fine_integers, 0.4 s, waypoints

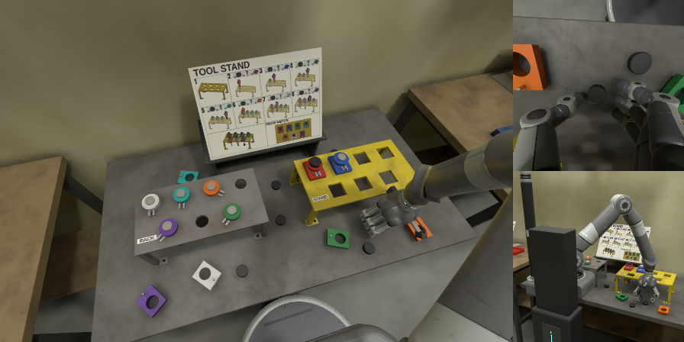R 394 -346 38, 1 2 -100, 2 100 2, 54, tips 0 -40 176, 30 37 178, 0 37 178, -30 37 178. Base. Camera 222 151 839, 52 -14 -84, -27 -96 0
39417,-34650,3758,365,31364,318,5367,0,-3954,17604,3034,3703,17779,0,3743,17792,-3034,3733,17804,0,0,0

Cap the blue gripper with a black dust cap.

39340,-34716,2328,372,31363,315,5396,0,-3924,17595,3034,3736,17786,0,3713,17801,-3034,3705,17815,-1,0,-2
